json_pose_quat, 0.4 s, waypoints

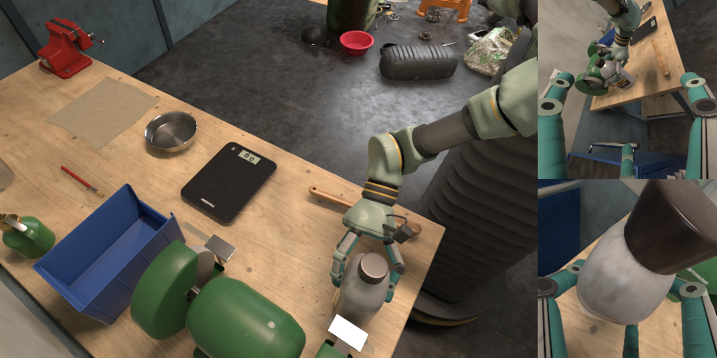R 625 -224 117, 79 16 -59, 20 -98 1, 68, tips 0 -63 146, 25 22 144, -22 21 143. L 402 69 273, 40 -81 -43, -92 -34 -21, 142, tips 0 82 147, 71 -41 147, -71 -41 147. Camera 866 -209 707, -47 -37 -80, -57 82 -4
{"right": {"position": [0.625, -0.224, 0.117], "rotation": [0.043, -0.887, -0.093, -0.450], "gripper": 0.068, "thumb": [0.000, -0.063, 0.146], "index": [0.025, 0.022, 0.144], "middle": [-0.022, 0.021, 0.143]}, "left": {"position": [0.402, 0.069, 0.273], "rotation": [0.227, 0.660, -0.530, 0.482], "gripper": 0.142, "thumb": [0.000, 0.082, 0.147], "index": [0.071, -0.041, 0.147], "middle": [-0.071, -0.041, 0.147]}}

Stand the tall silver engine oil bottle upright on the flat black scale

{"right": {"position": [0.625, -0.223, 0.123], "rotation": [0.044, -0.887, -0.093, -0.451], "gripper": 0.053, "thumb": [0.000, -0.032, 0.144], "index": [0.013, 0.000, 0.137], "middle": [-0.014, 0.000, 0.138]}, "left": {"rotation": [0.226, 0.660, -0.530, 0.482]}}
